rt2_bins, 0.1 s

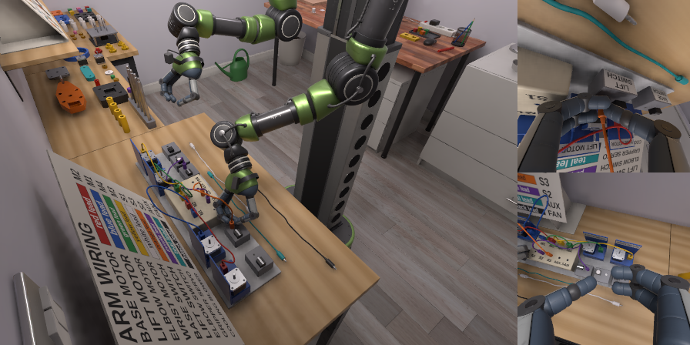R 461 -156 1031, 58 16 -80, 34 -94 6, 18, tips 0 -18 129, 12 17 131, -12 17 131. L 486 191 848, 50 37 -78, -45 88 13, 0, tips 0 9 129, 12 -1 127, -12 -14 131. Base. Camera 722 606 1502, -43 -57 -70, -81 59 2

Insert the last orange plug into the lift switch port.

0 128 128 128 128 128 128 218 128 128 128 128 128 128 128 128 128 128 128 128 128 128 128 237 128 131 128 128 123 129 128 126 128 128 128 128
